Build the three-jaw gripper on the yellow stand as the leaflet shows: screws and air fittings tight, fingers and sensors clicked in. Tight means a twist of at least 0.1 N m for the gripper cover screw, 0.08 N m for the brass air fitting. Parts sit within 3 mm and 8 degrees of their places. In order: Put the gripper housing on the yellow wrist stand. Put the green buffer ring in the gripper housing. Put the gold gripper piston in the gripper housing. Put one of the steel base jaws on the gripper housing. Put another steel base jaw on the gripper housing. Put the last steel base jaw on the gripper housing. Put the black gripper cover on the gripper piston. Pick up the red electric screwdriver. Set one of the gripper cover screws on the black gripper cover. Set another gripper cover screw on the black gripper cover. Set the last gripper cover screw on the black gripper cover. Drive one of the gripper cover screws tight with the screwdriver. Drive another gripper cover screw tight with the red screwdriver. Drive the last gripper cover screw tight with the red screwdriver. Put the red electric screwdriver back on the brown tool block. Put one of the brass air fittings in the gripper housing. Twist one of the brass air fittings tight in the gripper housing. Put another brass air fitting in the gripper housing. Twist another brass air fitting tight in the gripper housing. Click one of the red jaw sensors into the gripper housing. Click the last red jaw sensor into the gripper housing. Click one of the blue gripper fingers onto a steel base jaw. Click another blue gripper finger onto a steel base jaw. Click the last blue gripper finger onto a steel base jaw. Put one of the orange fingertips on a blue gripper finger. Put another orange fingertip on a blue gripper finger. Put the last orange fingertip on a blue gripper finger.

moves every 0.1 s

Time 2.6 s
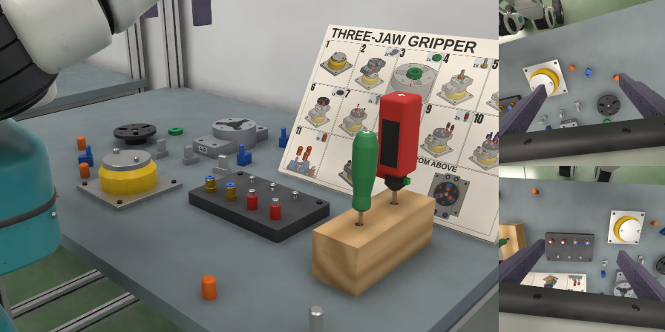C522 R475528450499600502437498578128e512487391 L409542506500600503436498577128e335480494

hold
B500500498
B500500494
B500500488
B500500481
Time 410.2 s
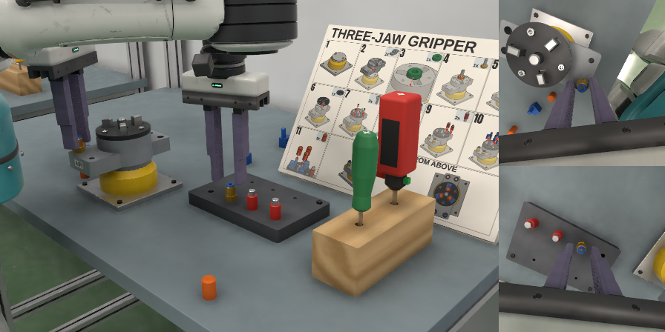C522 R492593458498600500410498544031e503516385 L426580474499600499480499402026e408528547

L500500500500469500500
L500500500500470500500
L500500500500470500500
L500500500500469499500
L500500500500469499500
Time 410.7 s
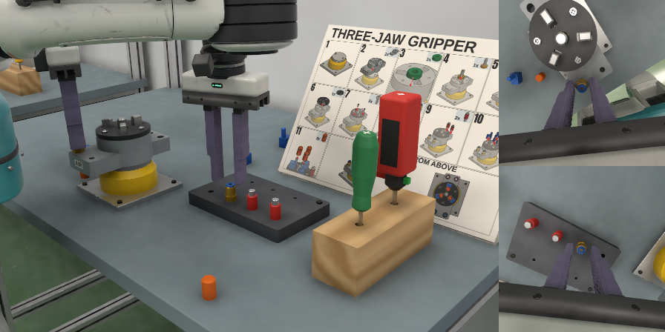C522 R492593458498600500410498544031e503516385 L427580474501600499538499407026e409528546

L500500500500470500500
L500500500500470500500
L500500500500469500500
L500500500499469500500
L500500500499470500500
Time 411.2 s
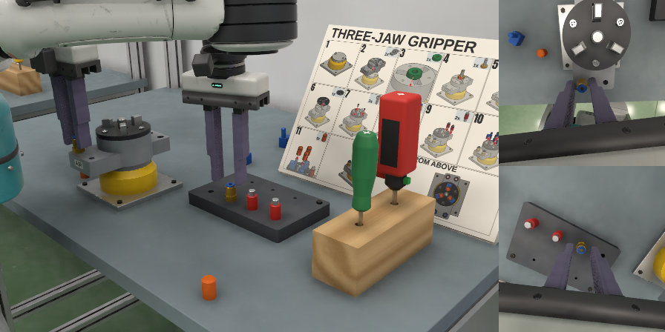C522 R492593458498600500410498544031e503516385 L427580474502600499582498443026e409529546

L500500500500470500500
L500500500500469500500
L500500500500469500500
L499500500500470500500
L499500499500470500500
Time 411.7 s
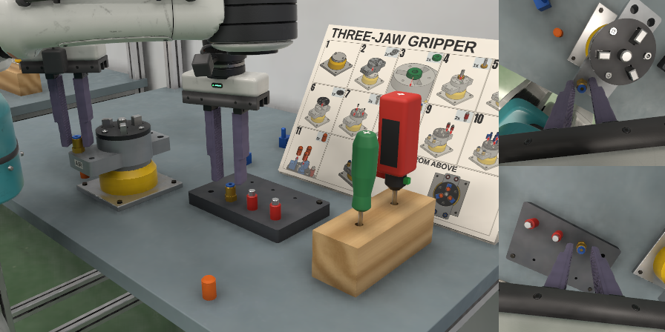C522 R492593458498600500410498544031e503516385 L427580475502600499600498498026e409529546

L500500499500470500500
L501500500500469500500
L500500500500469500500
L499500500500470500500
L500500500500470500500
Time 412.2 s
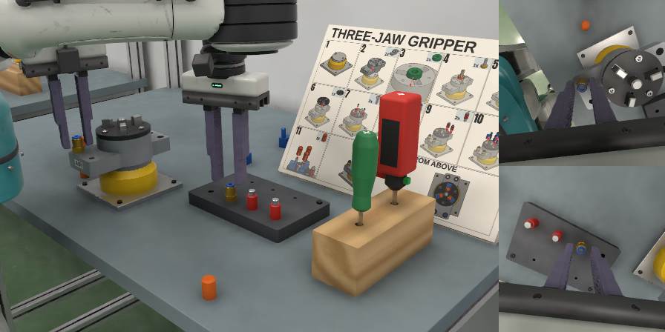C522 R492593458498600500410498544031e503516385 L427580475502600501585497553026e409529545

L500500501500476500500
L500500501500488500500
hold
hold
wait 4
L500500500500500500493
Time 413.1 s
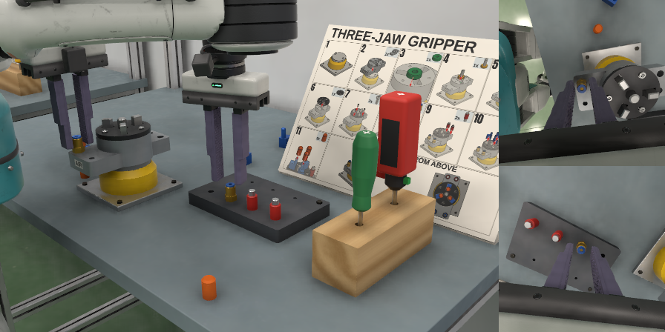C522 R492593458498600500410498544031e503516385 L427580476502600501571497570026e409530546

hold
hold
L500500500500500500493
hold
L500500500500500500494
hold
L500500500500500500494
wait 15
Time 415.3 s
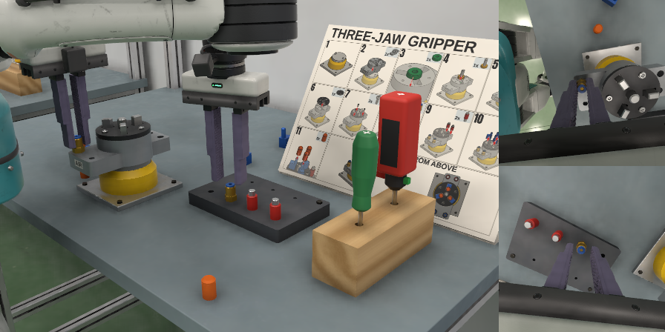C522 R492593458498600500410498544031e503516385 L427580476502600501571497570016e409530546

L500500500500506500500
L500500500500515500500
L500500500500521500500
L500500500500523500500
L500500500500523500500
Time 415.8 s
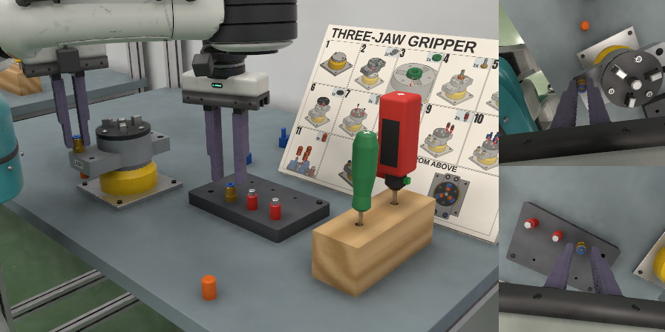C522 R492593458498600500410498544031e503516385 L427580475503600501590497544016e409529546

L500500500500523500500
L500500500500517500500
L500500500500508500500
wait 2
L500500500500500500515
L500500500500500500510
hold
